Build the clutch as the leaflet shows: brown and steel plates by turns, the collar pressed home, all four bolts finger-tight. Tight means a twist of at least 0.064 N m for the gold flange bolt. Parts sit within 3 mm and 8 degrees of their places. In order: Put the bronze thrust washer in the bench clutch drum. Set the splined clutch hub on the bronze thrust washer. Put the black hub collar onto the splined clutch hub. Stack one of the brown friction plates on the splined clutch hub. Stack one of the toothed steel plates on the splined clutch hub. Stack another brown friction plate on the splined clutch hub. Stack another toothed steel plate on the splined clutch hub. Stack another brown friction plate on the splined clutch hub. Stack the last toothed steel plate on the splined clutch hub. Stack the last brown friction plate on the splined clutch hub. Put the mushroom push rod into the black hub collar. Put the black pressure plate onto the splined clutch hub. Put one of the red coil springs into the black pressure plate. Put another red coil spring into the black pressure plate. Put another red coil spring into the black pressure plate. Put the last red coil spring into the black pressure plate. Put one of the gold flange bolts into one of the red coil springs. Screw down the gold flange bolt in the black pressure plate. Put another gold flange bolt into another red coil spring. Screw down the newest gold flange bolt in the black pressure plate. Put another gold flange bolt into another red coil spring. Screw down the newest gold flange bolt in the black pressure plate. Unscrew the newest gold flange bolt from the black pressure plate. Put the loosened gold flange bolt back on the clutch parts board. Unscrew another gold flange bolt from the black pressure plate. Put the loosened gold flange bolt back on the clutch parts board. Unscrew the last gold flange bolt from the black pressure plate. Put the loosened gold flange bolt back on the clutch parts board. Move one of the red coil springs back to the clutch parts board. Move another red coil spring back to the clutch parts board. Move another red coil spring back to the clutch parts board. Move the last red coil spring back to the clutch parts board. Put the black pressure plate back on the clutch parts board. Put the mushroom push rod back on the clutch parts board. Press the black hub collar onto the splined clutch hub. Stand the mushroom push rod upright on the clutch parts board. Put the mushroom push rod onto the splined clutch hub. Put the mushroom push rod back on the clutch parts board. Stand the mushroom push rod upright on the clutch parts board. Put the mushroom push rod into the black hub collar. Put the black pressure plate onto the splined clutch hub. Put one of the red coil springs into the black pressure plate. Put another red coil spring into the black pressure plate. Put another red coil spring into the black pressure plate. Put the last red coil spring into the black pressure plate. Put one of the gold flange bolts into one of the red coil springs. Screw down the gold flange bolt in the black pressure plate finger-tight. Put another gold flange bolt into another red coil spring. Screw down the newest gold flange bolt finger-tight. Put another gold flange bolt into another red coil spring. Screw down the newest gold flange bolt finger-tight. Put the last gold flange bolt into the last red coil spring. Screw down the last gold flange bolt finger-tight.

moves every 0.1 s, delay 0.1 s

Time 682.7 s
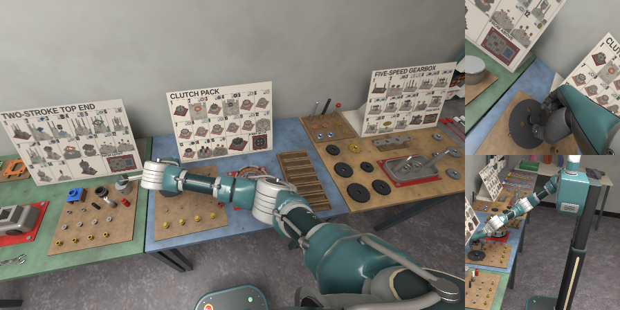C553 R443665346500600501482499598022t515521624i515572626m506543574r490540564l478540558e528612299 E489553

R522482499
R536479498t500505500i500495500e536498507
R545486498t500504500i500495499e544498505
R549491499t501512497i502486496m500500498r500500498l500500498e547499501
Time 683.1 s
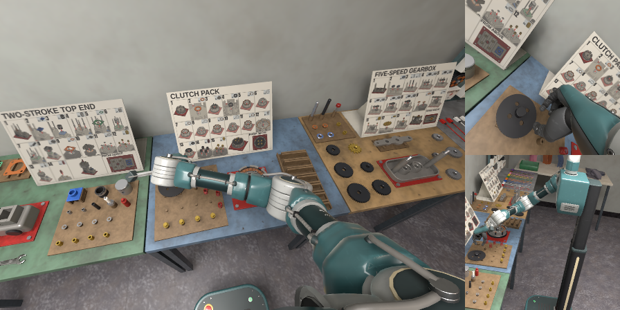C553 R454658346500600501482499598013t515527624i515567626m506543574r490540566l479539559e537612300 E489553

R550493498t500501499i500497499m500500501r501500500l500500501e548498498
R549493498t500497501i499504501m500500501r500500501l500500501e547496496
R549494498499501499500r500500501e546493494
R549493498e546491492
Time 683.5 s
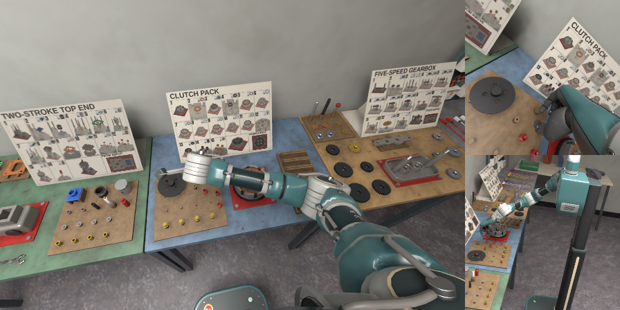C553 R478655345500600501483499599011t515528624i515564625m506543575r490540566l479539560e563610298 E489553

R549493499e546488490
R548493499i500501500e546486488
R548493499e546483486
R549494498e545481484
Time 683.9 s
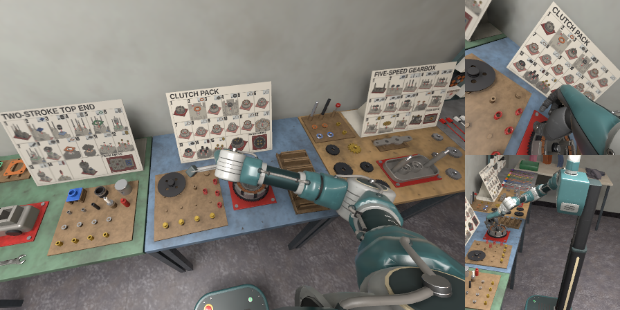C553 R496652344500600501483499599012t515527625i515565625m506544575r490540566l479539560e578607294 E489553

R549493498e544478482
R544497498e538479482
R537505499e530483483
R525508499
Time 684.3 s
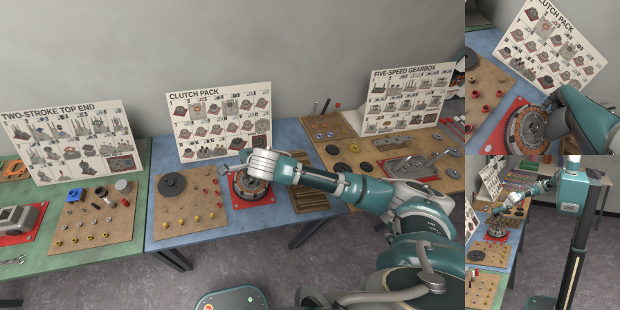C553 R518651344500600501483499599012t515527625i515566625m506544575r490540566l479539560e598596285 E489553

R511505499
hold
hold
hold
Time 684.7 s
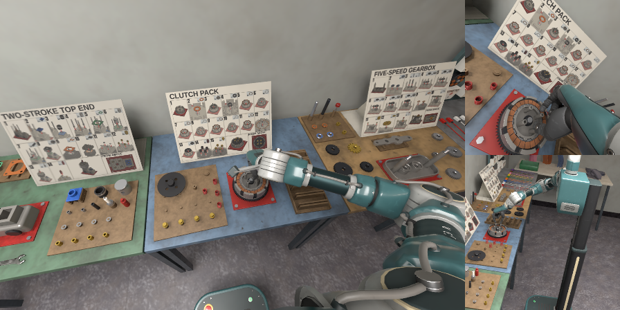C553 R521653344500600500483500599012t515527625i515566625m506544575r490540566l479539560e600595284 E489553

R499510499
R498520499
R498522499
R499519499
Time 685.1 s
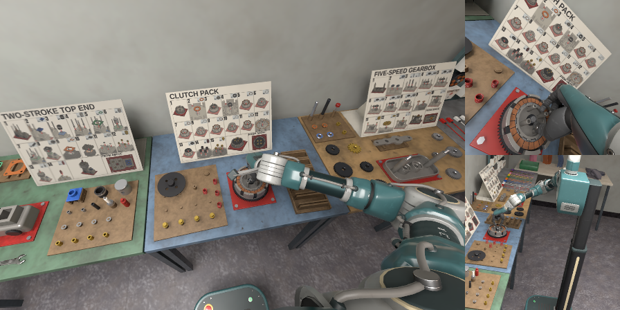C553 R521659344500600500483500599012t515527625i515566625m506544575r490540566l479539560e599598283 E489553

R499516499500500501500
R499513499
R500506499500500500500
hold
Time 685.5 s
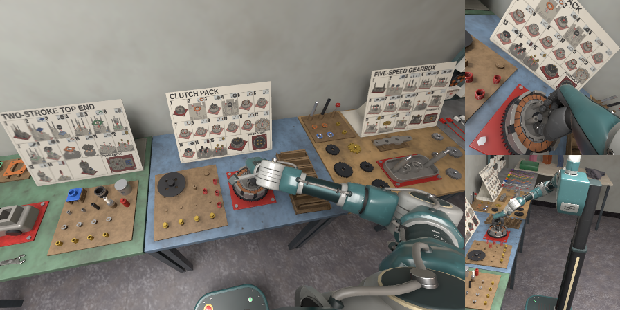C553 R521665344500600500483500599012t515527625i515566625m506544575r490540566l479539560e598600282 E489553

hold
R499500499
Rt500504500i500498500
Rt500507499i500495500
hold
Rt500501500i501495500
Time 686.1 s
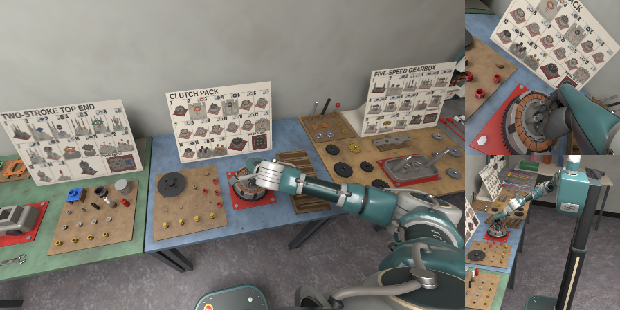C553 R521665344500600500483500599008t515531625i515563626m506543574r490540566l479539560e598600282 E489553

Rt500503499i500497499
Rt501507498i501494498m500500497r500500498l500500498
R500499499r500500497l501500497
R500496499t501507499i501495499m500500497r500500497
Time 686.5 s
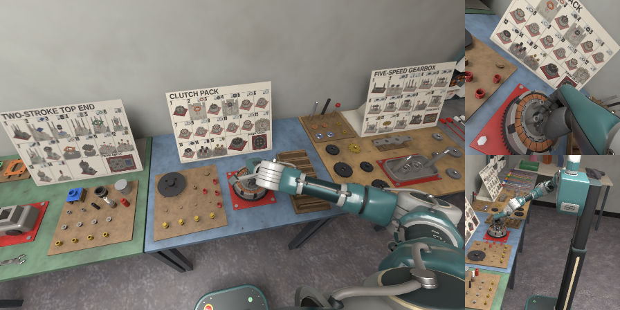C553 R521665344500600500483500599004t515533624i516560625m506544573r490540565l478539559e598600282 E489553

R499493499t500505499m500500497r500500497l501501497
R499490499m500500497r500500497
R499489499t500505499i501494499m500500497r500500497l500500498
R499488499m500500497r500501498l500500498
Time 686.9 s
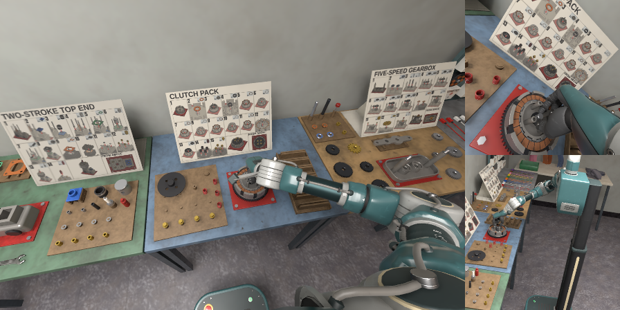C553 R521662344500600500483500599002t515534624i516559625m507544569r490540561l479540555e599599282 E489553

R499487499
R499486499t500507498i500494498m500500497r500501499l500501499
R499486499
R499485499t501507498r499501499l500501499e504491504
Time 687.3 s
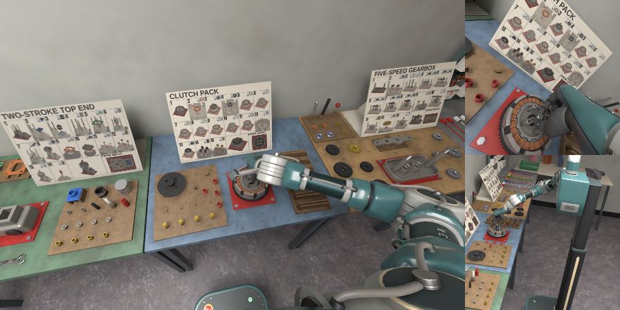C553 R521657344500600500483500599003t515534624i516559626m507544566r490541559l479540554e599597283 E489553

R497484499
R489488498
R476494497
R462499497
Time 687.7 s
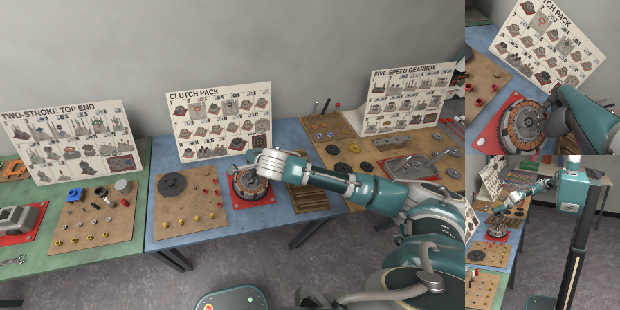C553 R518651344500600500483500599002t515534624i516559625m507544565r490542559l478541553e596597286 E489553

R452502497
R447505497
R447507497e455519517
R447509497e453516515
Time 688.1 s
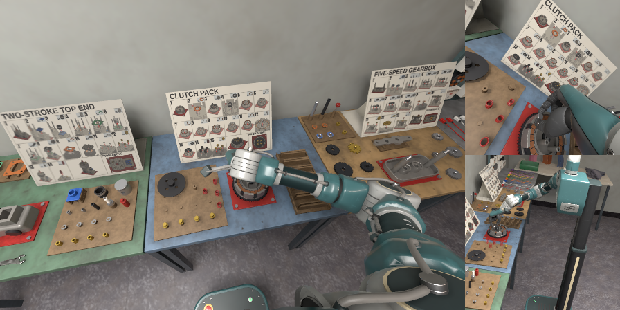C553 R498653343500600500483500599002t515534624i516559625m507544565r490542559l478541553e579607294 E489553

R446509497e452515512
R447512496e451513508
R451514496e454511504
R461519497e464509500
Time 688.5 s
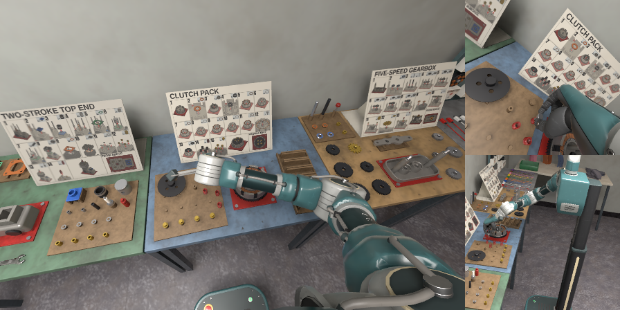C553 R475658343500600499483501599002t515534624i516559625m507544565r490542559l478541553e558613298 E489553

R474521498
R487514498
hold
hold
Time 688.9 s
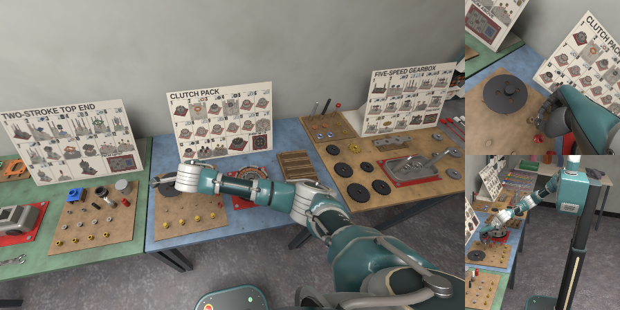C553 R466665342500600500483500599002t515534624i516559625m507544565r490542559l478541553e551615297 E489553

hold
R500500499501500501500
R501502499503500508500
R502504498505500514500
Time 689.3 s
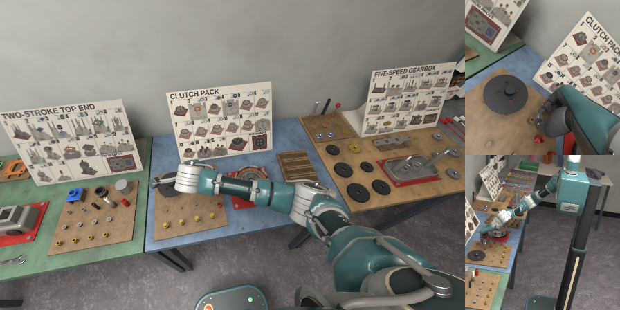C553 R466665342498600501483499599002t515534624i516559625m507544565r490542559l478541553e554616296 E489553

R503505498505500516500
R502505498505500515500
R501506498503500509500
R500506498501500504500
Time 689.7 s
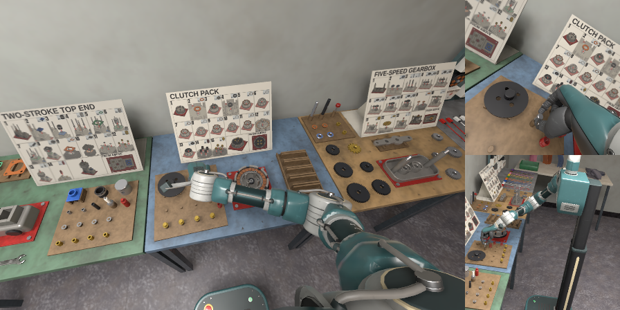C553 R466666343478597507485489598002t515534624i516559625m507544565r490542559l478541553e560618290 E489553

R499505499501500501500
R499500499
R499498499
hold
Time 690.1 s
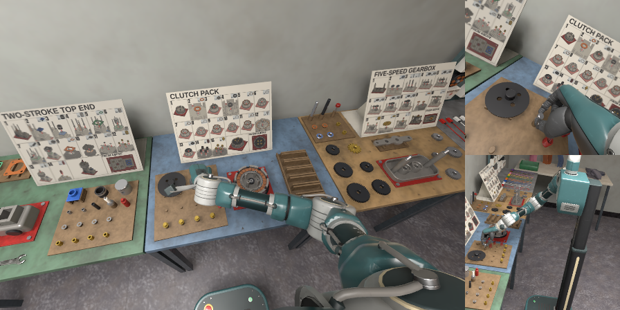C553 R466668342475596509485487598001t515535624i516558625m507544565r490542559l478541553e561619289 E489553

hold
hold
hold
R500496499
R500493498
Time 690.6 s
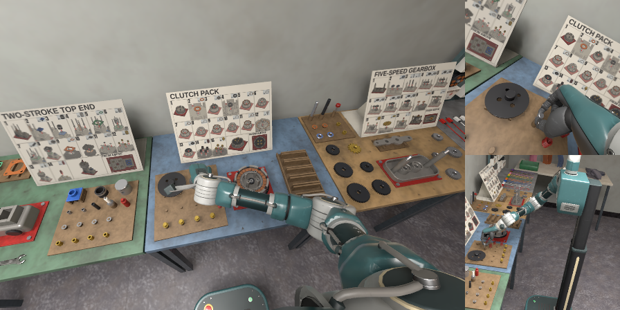C553 R466667342475596509485487598000t515536624i516558625m507544565r490542559l478541553e562619289 E489553

hold
R499498499
hold
hold
R499500499500500499500
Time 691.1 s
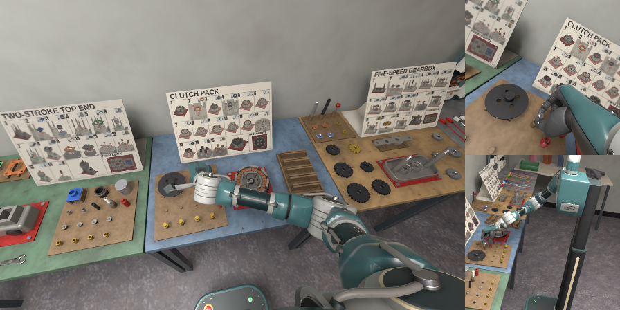C553 R466666342475596509485487598000t515536624i516558625m507544565r490542559l478541553e562619289 E489553

R499501498500500497500
R499503498501500496500
R499504498501500496500
R499505498
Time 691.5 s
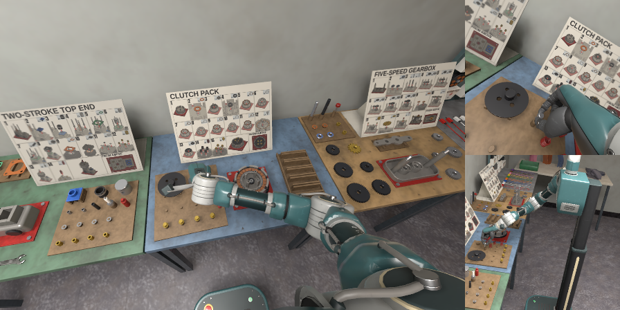C553 R466667342480597509484487598000t515536624i516558625m507544565r490542559l478541553e560619290 E489553

R499504499501500499500
R499504499
R499504499
R499500499
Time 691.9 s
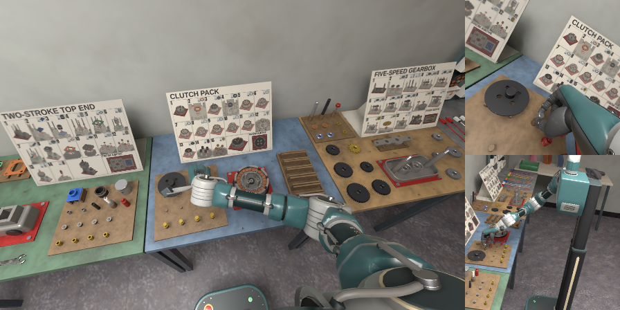C553 R466668342481598510484487598000t515536624i516558625m507544565r490542559l478541553e560619289 E489553

hold
Rt501503499i501495498
hold
hold
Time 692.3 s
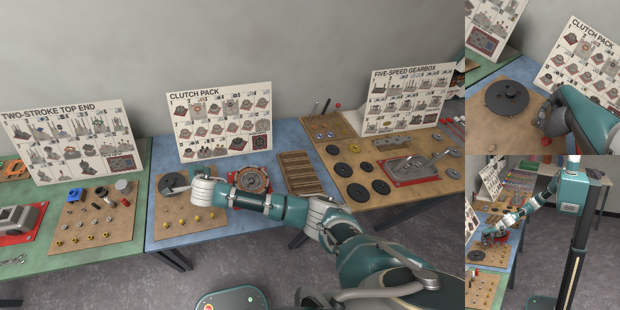C553 R466668342481598510484487598000t516536624i516556624m507544565r490542559l478541553e560620289 E489553

Rt500504499i500497499
hold
R500498499
R500495499
